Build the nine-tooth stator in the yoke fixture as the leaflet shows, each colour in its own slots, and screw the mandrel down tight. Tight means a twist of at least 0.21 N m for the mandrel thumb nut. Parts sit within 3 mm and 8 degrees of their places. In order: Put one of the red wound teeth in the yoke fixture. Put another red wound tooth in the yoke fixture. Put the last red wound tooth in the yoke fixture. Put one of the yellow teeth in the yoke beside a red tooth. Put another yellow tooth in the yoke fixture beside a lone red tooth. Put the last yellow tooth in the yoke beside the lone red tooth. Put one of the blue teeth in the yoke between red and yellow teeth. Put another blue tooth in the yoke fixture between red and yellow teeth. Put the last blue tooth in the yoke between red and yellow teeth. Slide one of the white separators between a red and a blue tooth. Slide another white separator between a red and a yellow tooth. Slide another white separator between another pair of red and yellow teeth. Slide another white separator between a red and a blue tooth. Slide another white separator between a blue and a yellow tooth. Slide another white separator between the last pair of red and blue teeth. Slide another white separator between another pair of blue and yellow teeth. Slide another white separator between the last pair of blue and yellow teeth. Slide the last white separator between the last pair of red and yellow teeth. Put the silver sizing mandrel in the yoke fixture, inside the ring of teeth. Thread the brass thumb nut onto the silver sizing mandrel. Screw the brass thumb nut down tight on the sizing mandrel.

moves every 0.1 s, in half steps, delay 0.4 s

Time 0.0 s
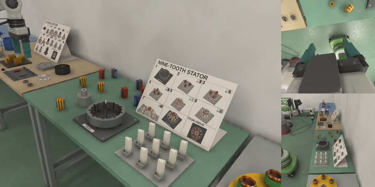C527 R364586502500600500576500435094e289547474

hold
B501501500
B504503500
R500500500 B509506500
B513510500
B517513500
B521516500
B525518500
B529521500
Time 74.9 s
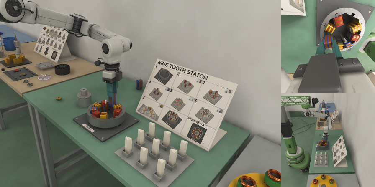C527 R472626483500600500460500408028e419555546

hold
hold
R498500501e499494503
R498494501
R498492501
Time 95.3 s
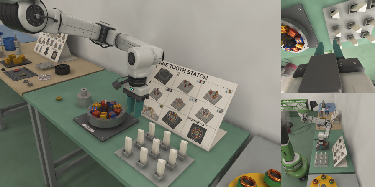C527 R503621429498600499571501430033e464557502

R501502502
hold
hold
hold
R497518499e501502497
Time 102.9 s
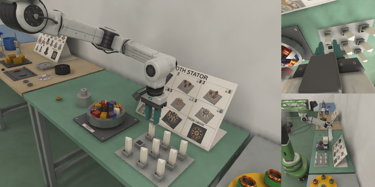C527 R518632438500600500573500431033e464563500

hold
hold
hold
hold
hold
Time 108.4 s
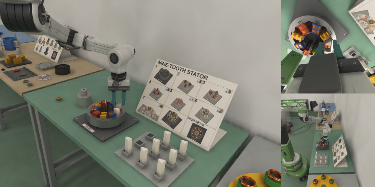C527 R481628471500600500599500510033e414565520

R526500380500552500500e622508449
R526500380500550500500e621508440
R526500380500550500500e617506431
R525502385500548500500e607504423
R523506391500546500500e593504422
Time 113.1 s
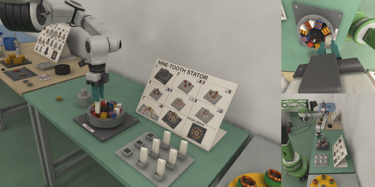C527 R460616457500600500461500408022e421537526

R500538500
R500546500
R500550500
R500548500
R500538500
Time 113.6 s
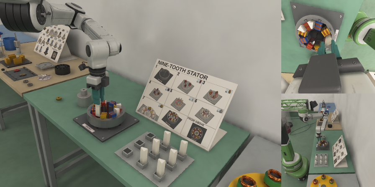C527 R460622457500600500461500408022e421542526

R500526500
R500514500
hold
hold
hold
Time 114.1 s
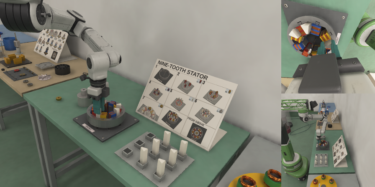C527 R460634457500600500461500408022e420549524

R499498498500500500514
R499498498500500500511
R500500500
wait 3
R500486500
R500462500e506470506
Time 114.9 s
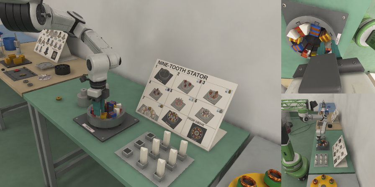C527 R460634457500600500461500408032e420550524

R512446485500492500500
R534446457500476500500
R556460432500460500500
R570480416500448500500e611558451
R576494407500444500500e619564434
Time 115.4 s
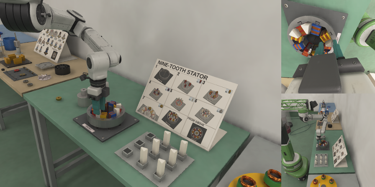C527 R460629456500600500462500408033e422546525

R579498403500442500500e615562423
R580500402500442500500e605556415
R581500404500442500500e594548410
R580500405499442498500e585540406
R580500405501442497500e580530405
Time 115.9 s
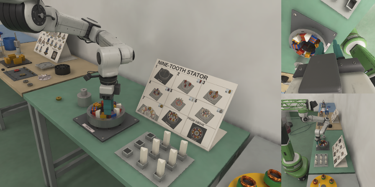C527 R479622434500600500507500400033e450560511

R576504407501444497500e571524406
R572508412499448498500e558518409
R559516432499458498500
R537528460499476498500
R517528482499490498500
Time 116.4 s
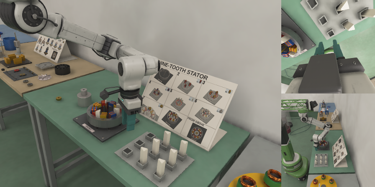C527 R500622409499600501556501417033e473569486

hold
hold
hold
hold
hold
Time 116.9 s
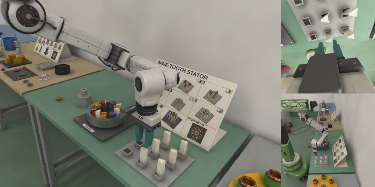C527 R509628399499600500572501431033e478573475

R501518502
R501538502
R501542502
R498532501500498500467
R498520501
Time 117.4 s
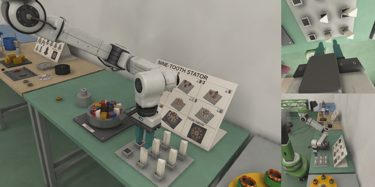C527 R509629399500600500572500431033e477574475

R502506499
R502500499e506492501
Re506492501
hold
hold
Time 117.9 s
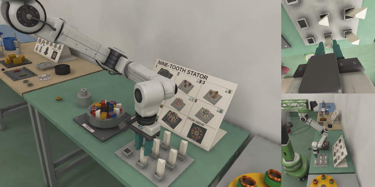C527 R509636399500600500573500431023e475577475

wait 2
R500472500
R500444500
R497420502500504500500
R491410508500508500500e517458515
R478408526500522500500e511446533
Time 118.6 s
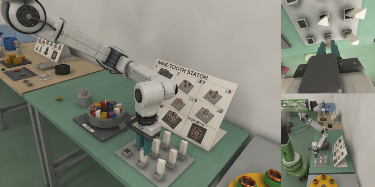C527 R509634399500600500573500431022e476576475

R461418546500540500500e503424557
R439444569500558500500e478432578
R426468585501570502500e451454590
R419486593501578502500e429472594
R417496597501582502500e414472597
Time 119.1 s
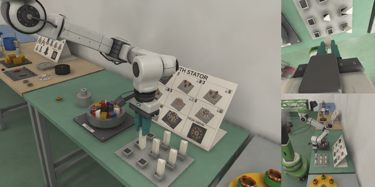C527 R504612404501600500561499421022e479563483

R413500598501584502500e402468595
R413500598501584502500e391460590
R415502598501584502500e378454584
R415502598501584502500e364446576
R414500597501584502500e350438569
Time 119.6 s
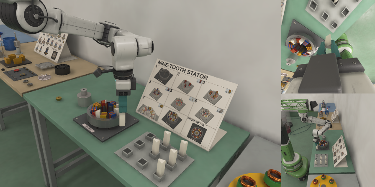C527 R484608428501600500495500400022e460553507

R416502596501580502500e342432553
R426510585500572500500e347446530
R438522570500562500500e357484512
R463536542501538502500e411518502
R486540516501514502500e467530497
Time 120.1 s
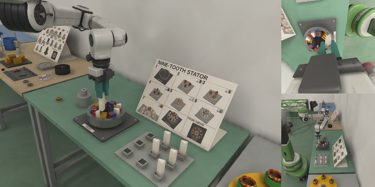C527 R461608454500600500428500431022e422538526

R500528500
hold
hold
hold
hold
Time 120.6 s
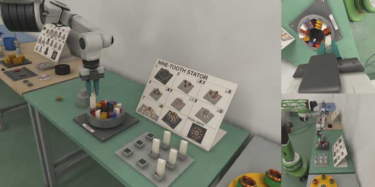C527 R452616463500600500411500455022e403540527

R500504500
R500512500
R500520500
R500526500
R500536500
R500546500
R500550500
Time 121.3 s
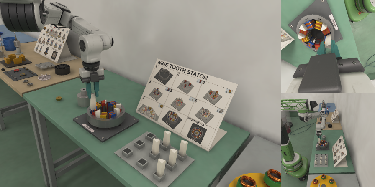C527 R453618464500600500411500454022e403541527

R500548500
R500540500
R500528500
hold
hold
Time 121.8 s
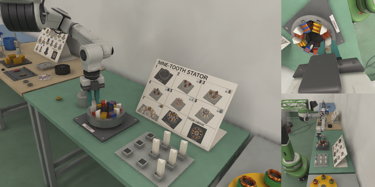C527 R453629463500600500411500454022e403549525

hold
R500500500
R500500500500500500514
R500500500500500500511
hold
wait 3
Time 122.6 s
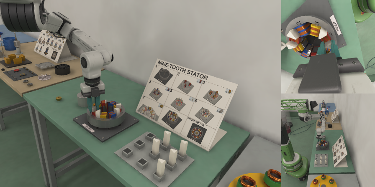C527 R453634463500600500411500454022e403551525

R500494500
R500472500
R501448497500502500500
R514432489500508500500
R532430475500516500500
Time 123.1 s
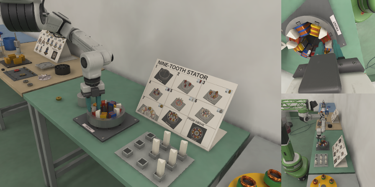C527 R453634464500600500411500454033e403551525

R562452452500532500500
R588478433500546500500
R602496422500552500500e670508462
R603500419500554500500
R603500419500554500500
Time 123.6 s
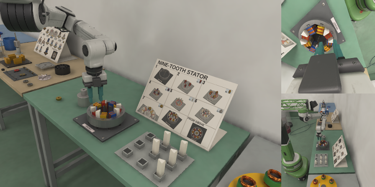C527 R459619458500600500406500466033e415544526

R605500419499554498500
R605500419499554498500
R603498419500554500500e606494421
R604498421500554500500e597488418
R605502422499554498500e584492416
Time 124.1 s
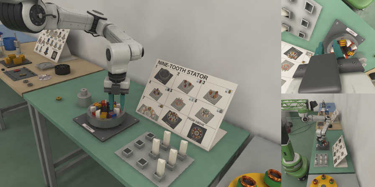C527 R487619438500600501401500514033e455546512

R594514429499550498500e569502419
R582528439499542498500e553512426
R552540462499526498500
R524544485499512498500
R506530498
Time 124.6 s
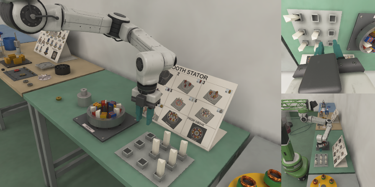C527 R514620417499600501419499559033e480545490

hold
hold
hold
R500500500
R500504500
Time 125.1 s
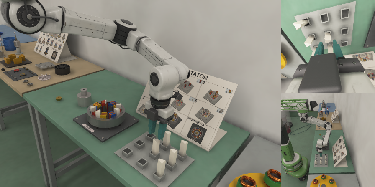C527 R521627412500600500428500569033e484549483

R500520500500498500500
R500536500
R499540498500498500500
R499532498500498500467
R500518500
R498506501
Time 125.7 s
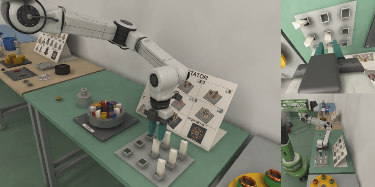C527 R521630412500600500427500568033e483552482

hold
hold
hold
hold
hold
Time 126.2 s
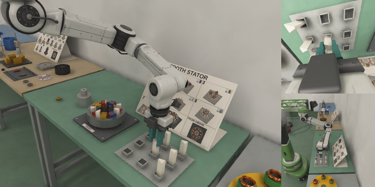C527 R521636412500600500426500568023e483555482

R500470500e505476504
R500438500
R496412505500498500500
R490402514500490500500
R475406539500474500500e479446549
R457422567501458502500
R441450594501442502500
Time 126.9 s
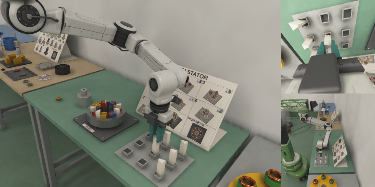C527 R520628412500600500426500567022e483548484

R431476608500430500500e406490599
R426494615500424500500e393496596
R425500618501424502500e379498593
R424500619499424503500e370500579
R424500619499422503500e357500573
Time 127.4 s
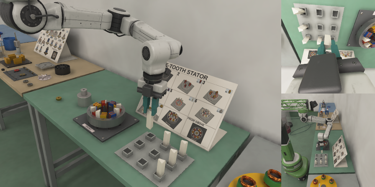C527 R510608428500600500407500538022e469539503

R424502619501422502500e353496559
R426502615500426500500
R432508606500432500500
R440520592501440502500
R462536557501462502500
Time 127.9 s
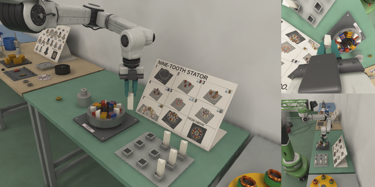C527 R490608459500600500405500469022e434538523

R486544523
R499530503
R500510500
R500500500
hold
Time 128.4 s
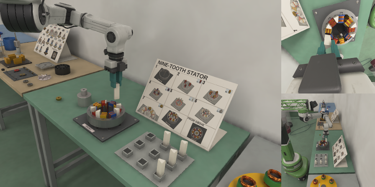C527 R476613481500600500432500427022e408543527

hold
R500504500
R500512500e504498500
R500520500e503506498
R502526499e501516497
R499536498e500524496
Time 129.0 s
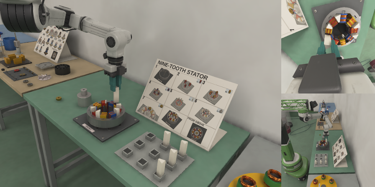C527 R476617481500600500431500427022e409544527

R499546498e501526494
R500550500e501526494
R500550500
R500540500
R499526498
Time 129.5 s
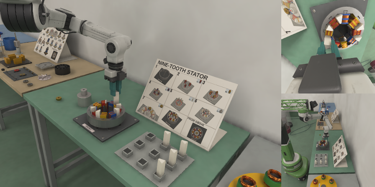C527 R476625481500600500431500427022e409548526

R499512498
hold
hold
R500498500500498500515
R500500500500498500511
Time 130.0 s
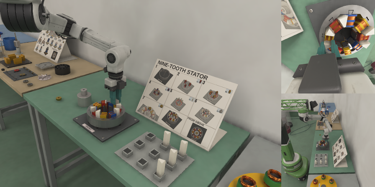C527 R476634481500600500431500427022e409553524

R500500500500500500500
hold
hold
hold
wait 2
R500494500
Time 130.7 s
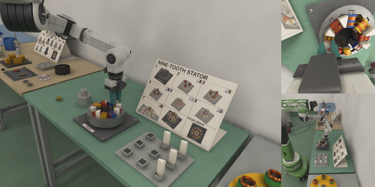C527 R476634481500600500432500427022e409553524

R500472500
R506450494500504500500
R529444470500524500500
R556452443500544500500
R577472423500560500500e625480485
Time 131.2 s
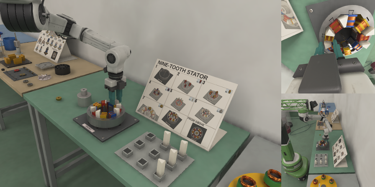C527 R476632481500600500432500427033e409552525

R587490412500570500500
R591498407500574500500
R592498406500574500500
R592498406500572500500e627498434
R591500407499572498500e616492429
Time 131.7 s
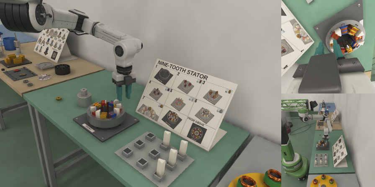C527 R491622466500600500408500461033e433546522

R591500407499574498500
R591500407499574498500
R586504411499570498500
R576508421499562498500e573502416
R554520447499542498500e547504440
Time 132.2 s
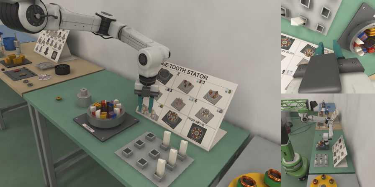C527 R516622442499600500404499527033e466546505

R530530472501524497500
R511524491
hold
R499500503500500500500
hold
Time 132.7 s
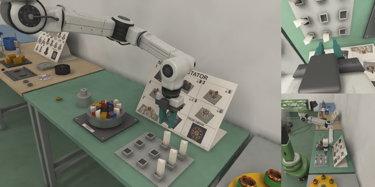C527 R532626425500600500427500568033e482547487

hold
R500518500500498500500
R500536500
R500542500500498500500
R502534499500498500467
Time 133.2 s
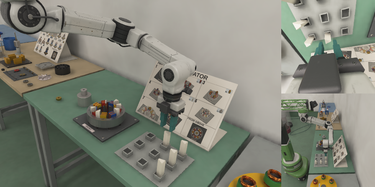C527 R533628424500600500428500569033e482548486

R500520500
hold
hold
hold
hold
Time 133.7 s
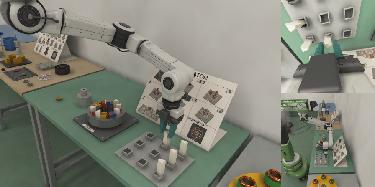C527 R533636424500600500427499568033e482553484

hold
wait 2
R500472500
R498442501e501464513
R495416503500498500500e499448522
R489406509500490500500e494448528
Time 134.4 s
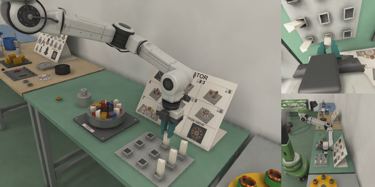C527 R533636425500600500426500568022e482553484

R471408525500472500500e478450544
R451420545500452500500e460458561
R428446566498430501500e436472578
R415470579499414503500e418488584
R406488587499406503500e404498584
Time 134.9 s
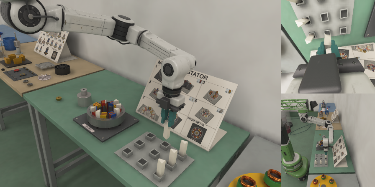C527 R530616427501600500420500561022e480542491

R403498590501404502500e391504583
R401502591501404502500e383508574
R401502591498402501500e372510564
R401500591498402501500e363508556
R401500591501404502500e357502547
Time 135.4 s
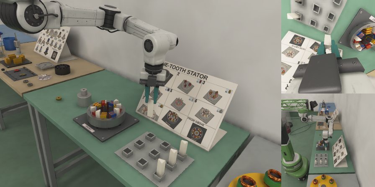C527 R510608445501600500400501498022e458538512

R403500590501404502500e353502533
R405502589501404502500e346508522
R413512579500414500500e359510506
R426522566500428500500
R456536539500456500500
